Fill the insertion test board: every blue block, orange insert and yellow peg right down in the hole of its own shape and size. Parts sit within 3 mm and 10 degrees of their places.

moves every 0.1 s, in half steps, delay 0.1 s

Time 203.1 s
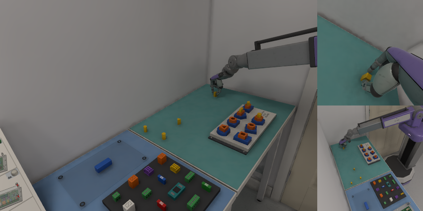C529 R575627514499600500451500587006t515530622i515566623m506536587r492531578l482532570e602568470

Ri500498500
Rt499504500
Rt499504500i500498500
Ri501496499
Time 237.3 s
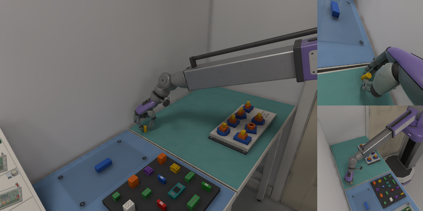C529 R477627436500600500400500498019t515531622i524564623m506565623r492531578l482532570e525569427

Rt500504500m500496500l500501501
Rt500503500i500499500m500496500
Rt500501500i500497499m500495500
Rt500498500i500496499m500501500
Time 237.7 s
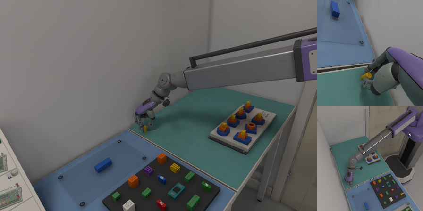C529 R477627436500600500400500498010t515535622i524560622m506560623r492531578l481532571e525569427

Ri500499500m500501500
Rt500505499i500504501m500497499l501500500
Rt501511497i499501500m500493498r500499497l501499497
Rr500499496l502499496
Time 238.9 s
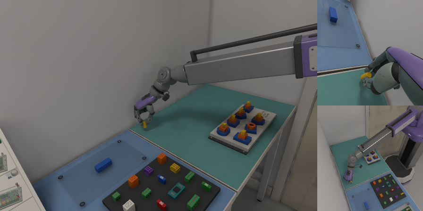C529 R477621437500600500400500498007t516537622i523561622m506558623r492528569l483530560e525564427

Rr500500496l500500498
hold
R503486499t499510496l500501499
R505468498500498500500t499511496i499496499m499492496r499501498
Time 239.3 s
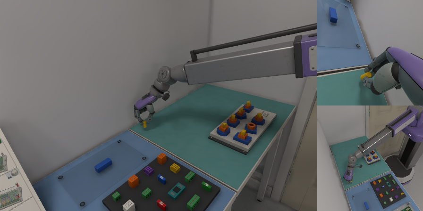C529 R477620437500600500400500498007t516537621i524560622m507558623r492528565l483530557e525563427

R522448496500494500500
R552438495502490501500r500501498l501500500
R584446493502488501500t500512496
R606464490500486500500t500513495i499495499m499491496
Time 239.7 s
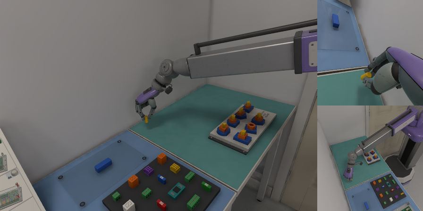C529 R481612436500600500400500494007t515537621i524560622m506557623r492529564l483531557e529556426

R617484485500484500500
R623492478500482500500
R623496478500482500500
R618498483500482500500
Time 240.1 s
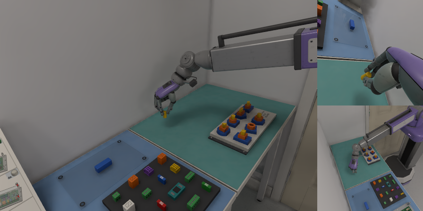C529 R503608433499600501401499484006t516537621i523560622m505557623r493529564l483531556e550552425

R614500487498480499500
R613502489498480499500
R615502488501480498500
R618500487501480498500
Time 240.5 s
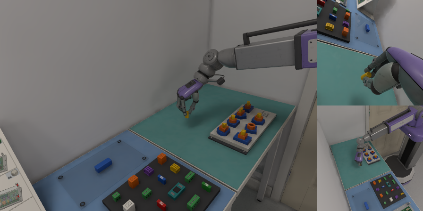C529 R525607430498600501404498471006t516537621i523560622m505557622r493529564l483531556e570551424

R621500487500480500500
R620502484500480500500
R618504483500480500500t499512495i499494499m500493497
R619506486499482497500
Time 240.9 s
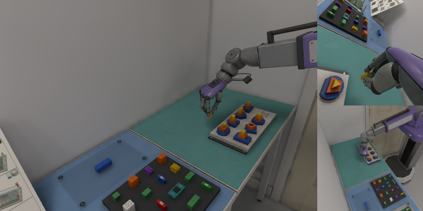C529 R548608427497600502409498459006t516538621i523560622m505557622r493529564l483531556e590551422

R618504487499482497500
R616500487499484497500
R610500486501484498500
R598506487501486498500
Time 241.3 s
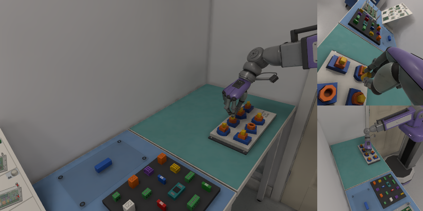C529 R574608424496600502415498447006t515537621i523560622m505557623r493529564l483531556e612551420

R577516489499490497500
R546528494498494499500
R521528497
R508516502
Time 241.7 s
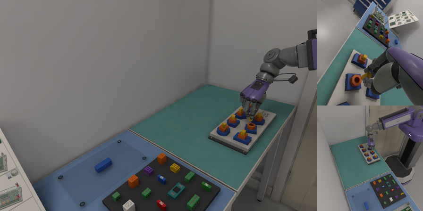C529 R587611422496600501419498442006t515537621i523560622m505557623r493529564l483531556e620553419

hold
hold
R501498498501500498500
hold
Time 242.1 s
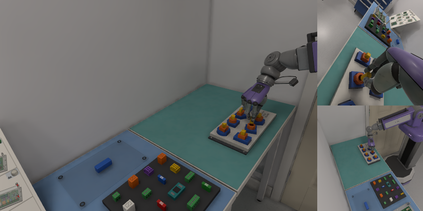C529 R588613422496600501419498442006t515537621i523560622m505557623r493529564l483531556e621554419

R500500500
hold
hold
hold
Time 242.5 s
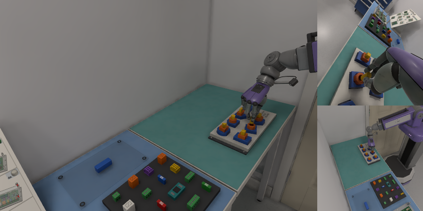C529 R587613422497600502419499442006t515537621i523560622m505557623r493529564l483531556e620554419

R500500500
hold
hold
Rt499512496
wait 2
R502502501495500502500
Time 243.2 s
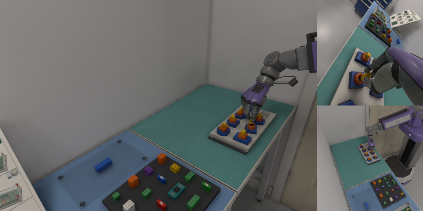C529 R587613422497600502419499442006t514537622i523559622m505557623r493529564l483531556e620554419

R503502499492500503500
R503504499492500503500
R502504496
R501506498
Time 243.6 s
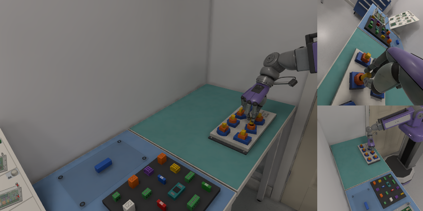C529 R588614422496600497419495442006t514537622i523559622m505557623r493529564l483531556e621556421

R500508500
R500512500
R500514500
R500514500
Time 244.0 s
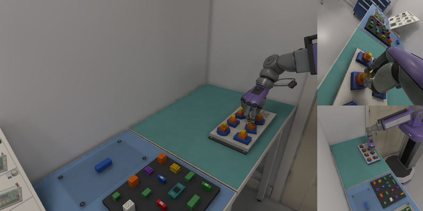C529 R587616422496600497419495442006t514537622i523559622m505557623r493529564l483531556e621558421

R500512500
hold
R500502500
hold
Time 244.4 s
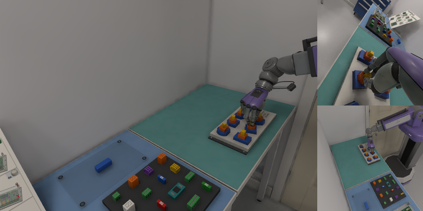C529 R587618422496600497419495442006t514537622i523559622m505557623r493529564l483531556e621560421

hold
R502502501t500506497i499497499m500496498
Rt501500500i499500500m500501500r500500501
Rt500499500i500501500r500500501
Rr500500499
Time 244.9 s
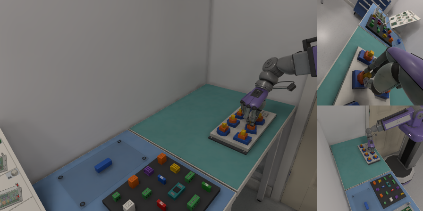C529 R587618422496600497419495442008t514536622i523560622m505558623r493529564l483531557e621560421

Rt500499500i500501500m500501500r500500499
R502496501t500498500i500501500
R500480500t500494500i500505500m500505499r500500501l500500501
R500460500t500491500i500510500m500510499r499500503l500499505
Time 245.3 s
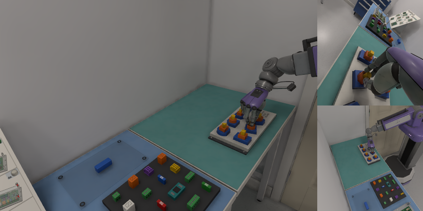C529 R587618422496600497419495442011t514535622i523562623m505560623r493529564l483531557e621559421

R504434502t501489500i500513500m501511500r499501509l499500508
R508416506501500498500t501489501i500510500m501511501r499501508l500500506
R513406520t501489501i500509500m501510501r499501506l500502508
R521408535501500498500t500491500i500506500m500509500r499502505
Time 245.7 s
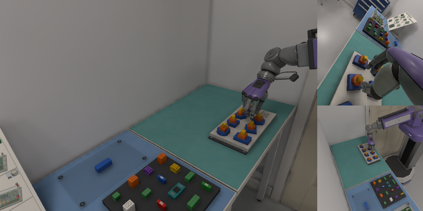C529 R588604423496600498419496442037t515522622i523575623m506573623r492530573l482530564e622546421

R538418550501500498500r500501503l500501502
R556434553502500496500r500501502l500501502
R581458549502500496500t500499500l500501502
R598480540502500496500l500501503
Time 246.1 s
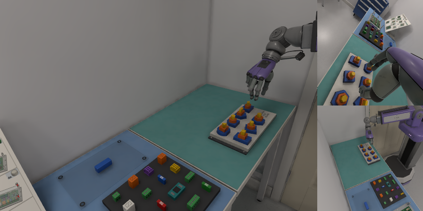C529 R596589432498600499419497442050t515515622i523580623m506580623r491531577l482532568e629535429

R601492535
R589498531502500496500
R565504526l500500501
R543510521
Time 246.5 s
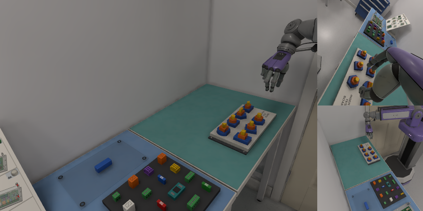C529 R613588438498600500419499442050t515515622i523580623m506580623r491532578l482533570e640534433

R521508511
hold
hold
hold
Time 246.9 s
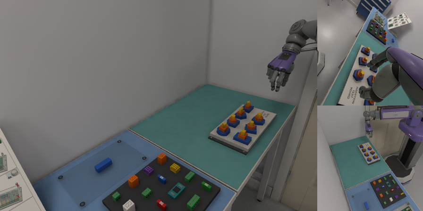C529 R619589441499600500419500442050t515515622i523580623m506580623r491532578l482532570e644535435

hold
hold
hold
hold
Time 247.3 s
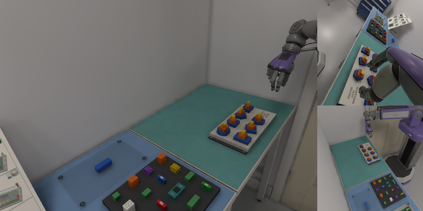C529 R619589441500600500419500442050t515515622i523580623m506580623r491532578l482532570e644535435

hold
hold
hold
hold
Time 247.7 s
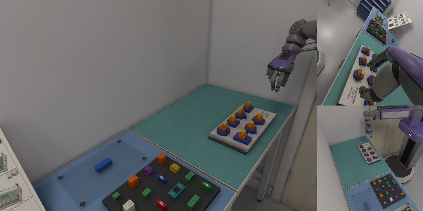C529 R619589441500600500419500442050t515515622i523580623m506580623r491532578l482532570e644535435

done
